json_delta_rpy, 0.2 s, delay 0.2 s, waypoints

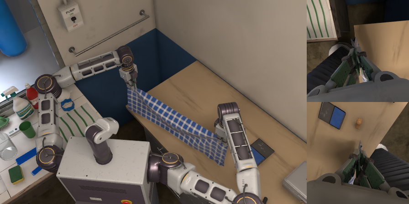R 261 -481 273, 0 0 -100, -84 54 0, 3. L 576 13 271, 0 0 -100, 84 -54 0, 3. Camera -521 -360 1552, 61 15 -78, 13 -99 -8

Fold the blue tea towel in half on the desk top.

{"right": {"position": {"x": -0.5, "y": 1.1, "z": 0.6}, "rotation": {"roll": 0.1, "pitch": 0.2, "yaw": 0.3}, "grip": 0.00}, "left": {"position": {"x": 0.6, "y": 0.0, "z": 0.5}, "rotation": {"roll": 0.1, "pitch": 0.0, "yaw": 0.0}, "grip": 0.00}}
